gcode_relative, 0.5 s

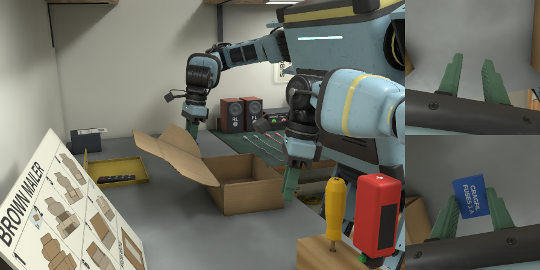R 380 -312 923, 18 -1 -98, -3 -100 0, 37. L 333 175 923, 16 -9 -98, -47 -88 0, 27. Base. Camera 753 798 1230, -34 -91 -24, -93 36 -3

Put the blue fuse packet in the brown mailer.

T1 G91 G1 X-54.7 Y78.4 Z14.9 A0.1 B-0.1 C-5.2 S32.6
